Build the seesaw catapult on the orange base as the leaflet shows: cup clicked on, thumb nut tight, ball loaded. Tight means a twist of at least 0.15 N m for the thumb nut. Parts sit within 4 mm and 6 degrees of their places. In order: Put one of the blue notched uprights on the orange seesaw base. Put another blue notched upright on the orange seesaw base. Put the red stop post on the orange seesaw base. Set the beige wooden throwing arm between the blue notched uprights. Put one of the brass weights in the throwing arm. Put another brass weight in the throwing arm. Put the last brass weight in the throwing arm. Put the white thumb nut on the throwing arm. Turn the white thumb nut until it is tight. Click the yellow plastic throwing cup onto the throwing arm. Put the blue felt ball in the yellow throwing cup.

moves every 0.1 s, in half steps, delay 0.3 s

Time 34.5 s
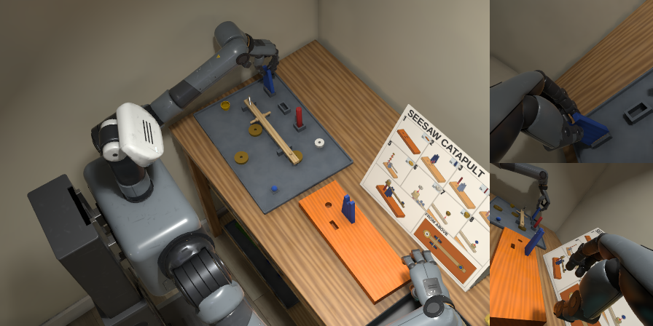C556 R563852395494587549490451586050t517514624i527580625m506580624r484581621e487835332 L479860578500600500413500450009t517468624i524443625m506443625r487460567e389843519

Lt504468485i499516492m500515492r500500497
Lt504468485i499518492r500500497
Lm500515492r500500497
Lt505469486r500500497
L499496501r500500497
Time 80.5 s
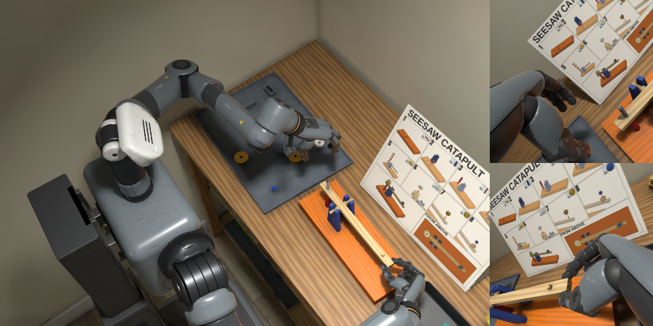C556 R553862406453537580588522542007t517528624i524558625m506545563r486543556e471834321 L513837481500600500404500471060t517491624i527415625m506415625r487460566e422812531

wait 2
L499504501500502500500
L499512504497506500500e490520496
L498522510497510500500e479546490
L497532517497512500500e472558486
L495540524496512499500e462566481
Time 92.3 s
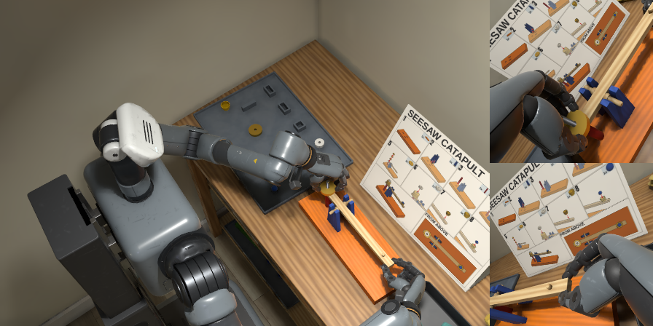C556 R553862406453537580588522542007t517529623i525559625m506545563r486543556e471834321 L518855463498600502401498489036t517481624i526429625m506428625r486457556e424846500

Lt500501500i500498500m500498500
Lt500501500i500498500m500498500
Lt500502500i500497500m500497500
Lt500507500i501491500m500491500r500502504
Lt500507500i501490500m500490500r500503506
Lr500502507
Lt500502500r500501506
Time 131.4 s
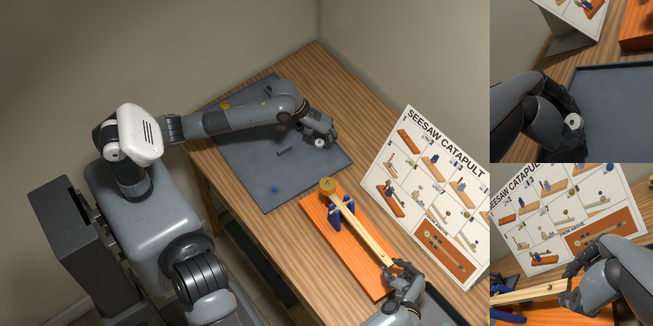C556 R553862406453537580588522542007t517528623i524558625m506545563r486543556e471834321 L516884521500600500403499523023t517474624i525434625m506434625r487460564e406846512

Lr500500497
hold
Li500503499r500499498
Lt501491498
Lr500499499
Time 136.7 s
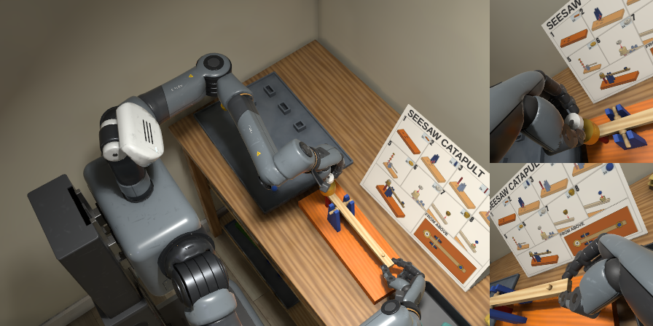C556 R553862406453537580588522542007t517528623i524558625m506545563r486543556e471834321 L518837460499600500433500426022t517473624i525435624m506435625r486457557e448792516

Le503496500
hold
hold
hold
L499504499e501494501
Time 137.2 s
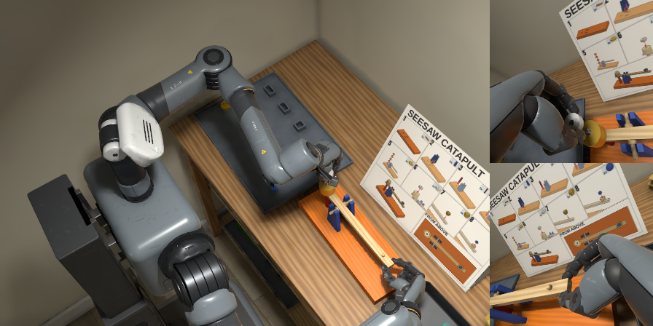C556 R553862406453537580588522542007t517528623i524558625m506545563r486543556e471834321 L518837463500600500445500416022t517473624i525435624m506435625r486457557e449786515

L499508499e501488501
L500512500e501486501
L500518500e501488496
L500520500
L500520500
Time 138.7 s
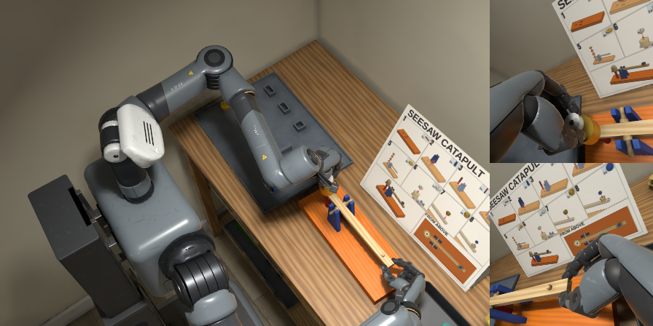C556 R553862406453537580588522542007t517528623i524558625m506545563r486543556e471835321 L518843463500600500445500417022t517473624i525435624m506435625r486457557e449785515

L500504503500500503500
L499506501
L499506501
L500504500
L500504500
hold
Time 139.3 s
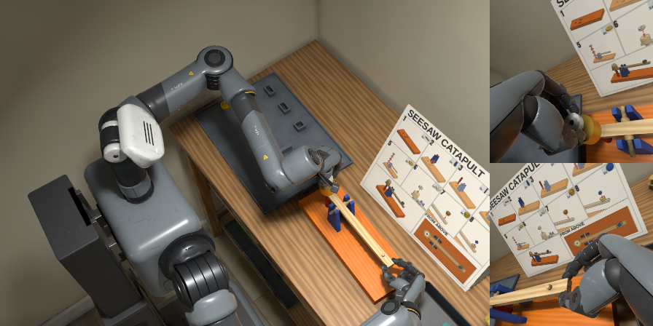C556 R553862406453537580588522542007t517528623i524558625m506545563r486543556e471835321 L518844463498600500445499417022t517473624i525435624m506435625r486457557e449785514

L500502500
hold
hold
hold
hold
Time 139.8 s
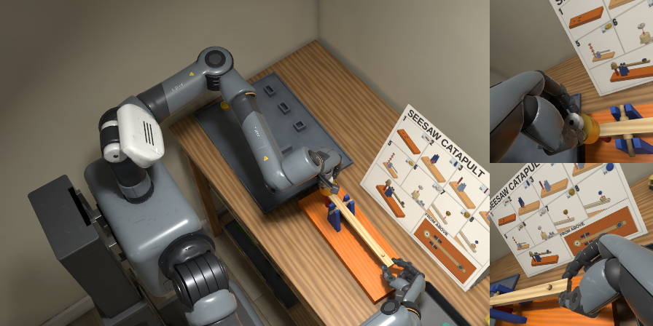C556 R553862406453537580588522542007t517528623i524558625m506545563r486543556e471835321 L518845463498600500445499417022t517473624i525435624m506435625r486457557e449786514

L500502500
hold
L500502500
hold
Lt499490498
L499500501
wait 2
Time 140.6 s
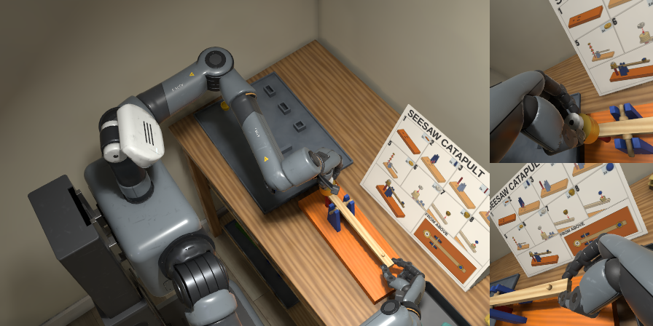C556 R553862406453537580588522542007t517528623i524558625m506545563r486543556e471835321 L518846463498600500445499417022t517473624i525435624m506435625r486457557e449786514

hold
L500500500
L500502500
Lt502490497i500503499m500507497
L499502501
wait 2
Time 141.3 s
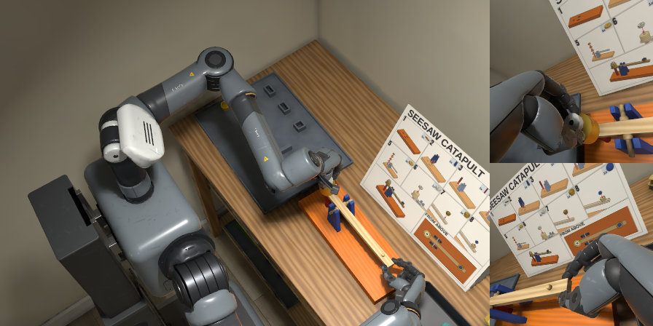C556 R553862406453537580588522542007t517528623i524558625m506545563r486543556e471835321 L518846463498600500445499417022t516473624i525435624m506435625r486457557e449786514

hold
L500500500
hold
L499502499
L499504499
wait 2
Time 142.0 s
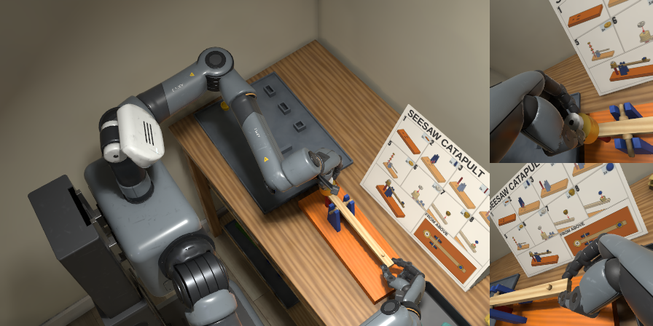C556 R553862406453537580588522542007t517528623i524558625m506545563r486543556e471835321 L518846463498600500445499417022t517474623i525435624m506435624r486457557e449787514

L500504500
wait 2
L500504500500504500500
L500504500500512500500
L499504499500522500500
L497504500500530500500
L499504501500536500500e480488525
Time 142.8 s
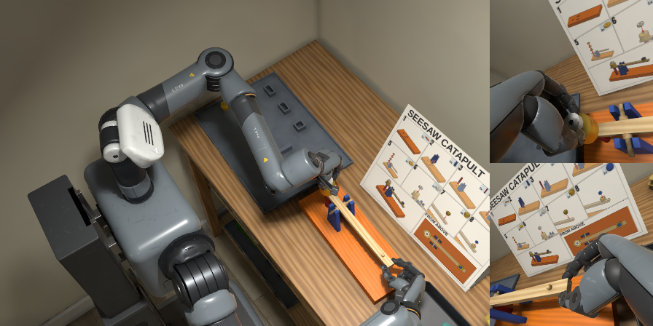C556 R553862406453537580588522542007t517528623i524558625m506545563r486543556e472835321 L518847463498600501444500417022t517474623i525435624m506435624r486457557e449787515

L500504500500538500500
L499504499500538500500
L499502499500538500500
L500502500499538501500
L500504500499538501500
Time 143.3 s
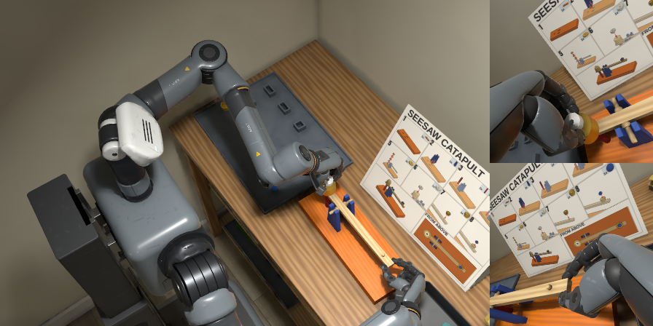C556 R553862406453537580588522542007t517528623i524558625m506545563r486543556e471834321 L518847463499600501423500436022t518473623i525435624m506435624r486457557e445784520

L500504500500538500500t499490498m500506498
L500502500500538500500e476490521
L499504499500538500500
L499504499500538500500
L499502501499536501500
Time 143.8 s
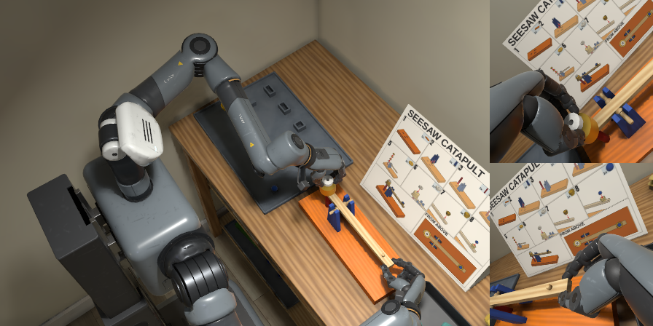C556 R553862406453537580588522542007t517528623i524558625m506545563r486543556e471834321 L518847463499600502405500468022t517473623i525435624m506435624r486457557e438784526

L499502501499536501500
Rt503517495 L500504500500538500500
L500504500500538500500
L500502500499538501500e489482506
L499502501499538501500
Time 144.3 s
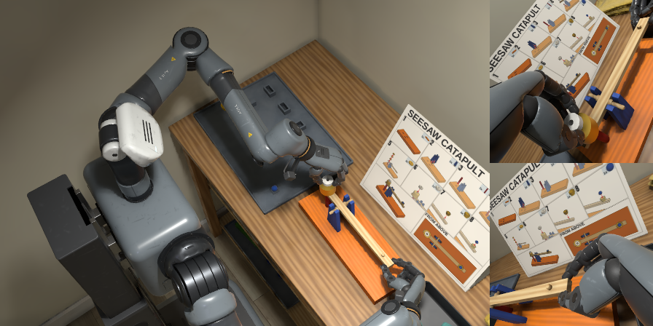C556 R553862406453537580588522542007t517528623i524558625m506545563r486543556e471834321 L518847463499600502400499503022t517474623i525435624m506435624r486457557e433782530

L500502500499536499500
L500502500499536499500
L501502501500538500500
L501502501499538501500
L500502500499538501500
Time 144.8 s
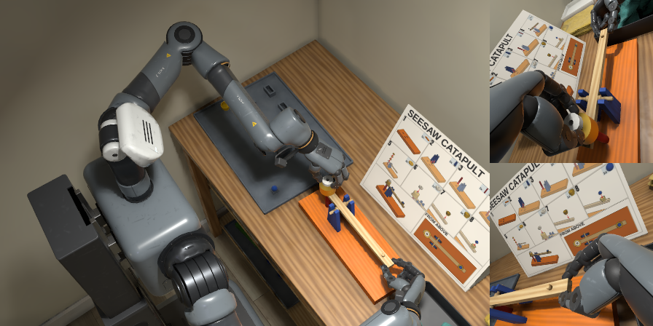C556 R553862406453537580588522542007t516528623i524558625m506545563r486543556e471834321 L518847463501600502407500538022t516474623i525435624m506435624r486457557e429778531

L500502500500536500500
L500502500500536500500
L500502500500538500500
L500502500500538500500
L499502499501538501500
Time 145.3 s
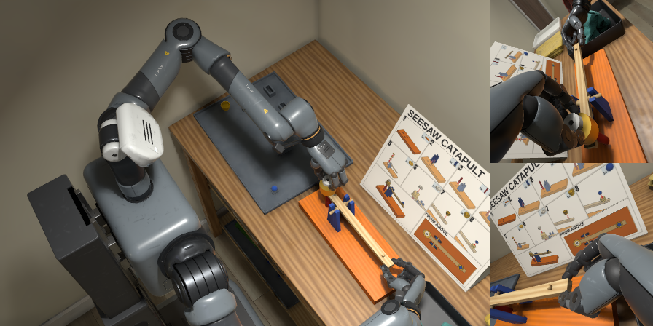C556 R553862405453537580588522542007t516528623i524558625m506545563r486543556e471834321 L518847463501600502427500568022t516474623i525435624m506435624r486457557e430775530

L499502499501538501500
L501502499499538501500t501490498
L501502499499536501500e519520487
L500502500501538501500
L500502500501538501500
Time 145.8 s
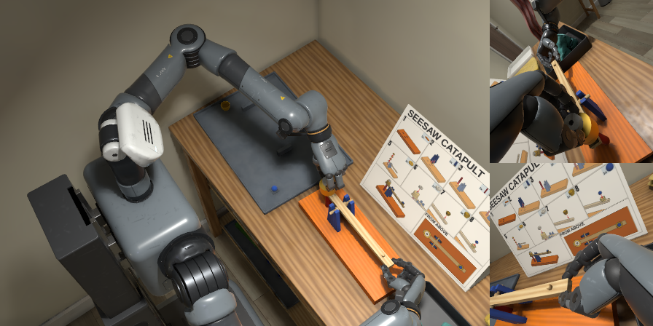C556 R553862405453537580588522542007t516528623i524558625m506545563r486543556e471834321 L517847463502600502455499590022t516474623i525435624m506435624r486457557e433780529

L499502499500538500500
L499502499500538500500
L500504500501538501500
Rt505517495 L500502500501536501500e527508476
Re501496499 L500502500501536501500
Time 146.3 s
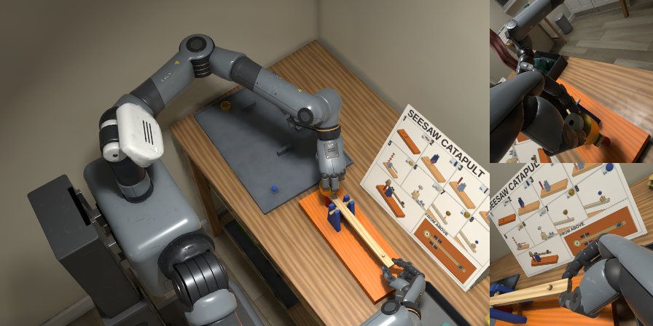C556 R553862405453537580588522542007t516528623i524558625m506545563r486543556e471834321 L517847463502600501490500599022t518474623i525435624m506436624r486457557e439785525

L500502500501538501500
L500502500500538500500
L499502499500538500500
L499502499501538501500
L501502499501538501500
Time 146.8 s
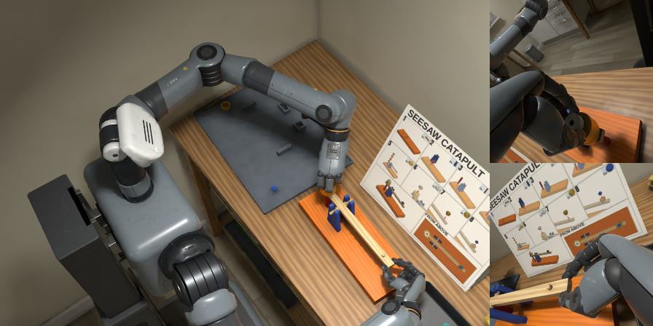C556 R553861405453537580588522542007t517528623i524558625m506545563r486543556e472834321 L517847463502600500525499597022t518474623i525435624m506436624r486457557e446787519

L501502499501538501500
L500502500501538501500
L500502500500538500500
L500502500500536500500e519498468
L499502499503536500500
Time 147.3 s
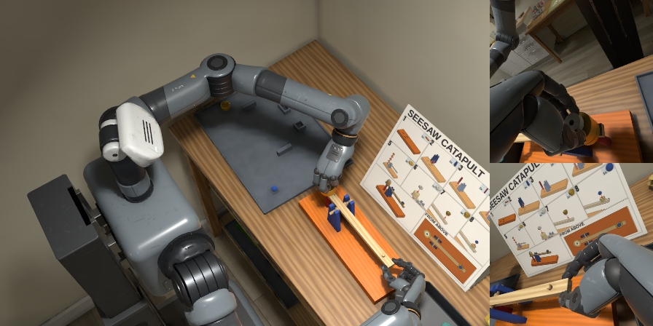C556 R553862405453537580588522542007t517528623i524558625m506545563r486543556e472834321 L517847463502600499558500582022t518474623i525435624m506436624r486457557e452789510

L499502499503536500500
L501502499501534501500
L501502499501526501500t498489498
L501502499503516500500
L500502500501508499500
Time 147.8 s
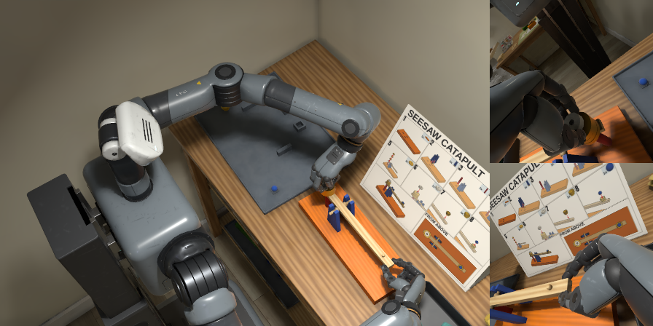C556 R553862405453537580588522542007t517528623i524558625m506545563r486543556e472833321 L517847463502600498582500557022t518474623i525435624m506436624r486457557e457789502

hold
hold
hold
L500502497501500501500t499495499i500502500m500503499
Lt501500500i500501500m500501500
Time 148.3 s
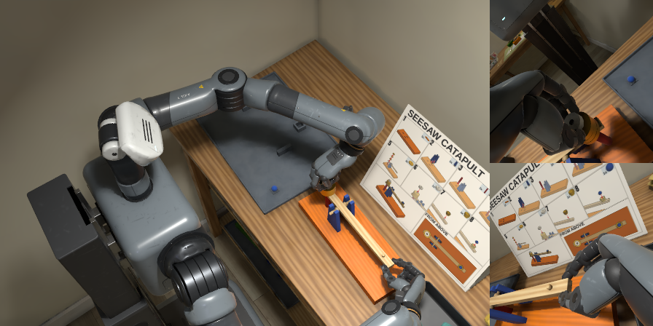C556 R553862405453537580588522542007t517528623i524558625m506545563r486543556e472833321 L517847463502600498589499545022t517473624i525435624m506435624r486457557e459789499

Lt500501500i500499500m500499500
Lt500501500i500498500m500498500
L500502500t499502500i500497500m500497500
Lt499503500i500497500m500497500
Lt499505500i501494500m500494500r500501504
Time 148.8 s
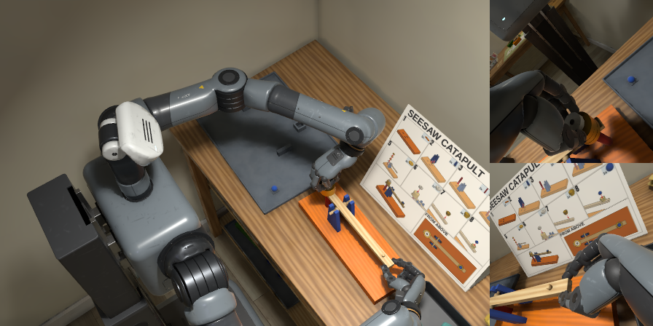C556 R553862405453537580588522542007t517528623i524558625m506545563r486543556e472833321 L517847463501600498590500545025t518475624i525433624m506435624r486457557e459789499

Li500496500r500502506
Lm500496500r500502507
L499500501t500500499i500499500r500501505
L499500501500492500500t500499500r500500504
L501498501501480501500
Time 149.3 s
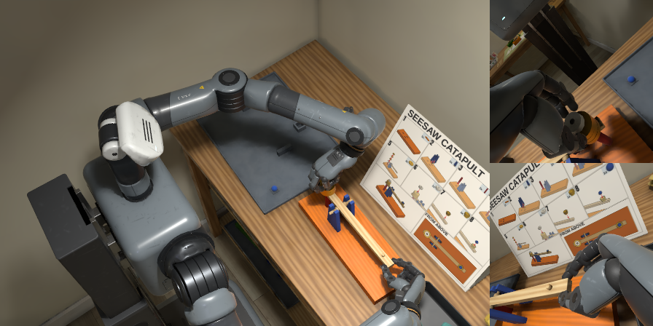C556 R553862406453537580588522542007t517528623i524558625m506545563r486543556e472833321 L517847463501600498589500545036t517480624i526427624m506428624r487459561e459790498

L501498501503460503500e487494524
L500498500501436501500
L500498500500420500500t500501500e460498570
L499498501499412499500
L499500501499410499500e441488580
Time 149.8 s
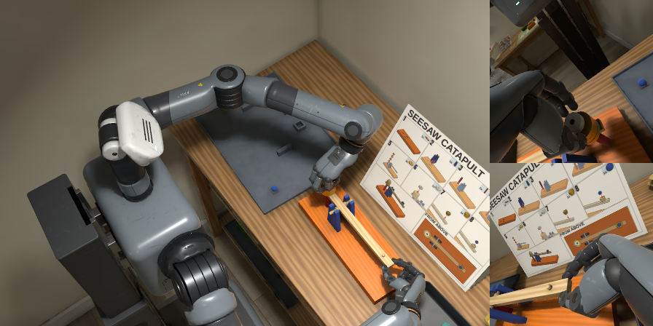C556 R553862405453536580588522542007t517528623i524558625m506545563r486543556e471833321 L518847463500600500577500564036t517479624i526427624m506427624r487460566e458789501

L499498501499410499500
L497498500500408500500
L499500499499408499500
L500500500499414499500e450452538
L500498500499420499500
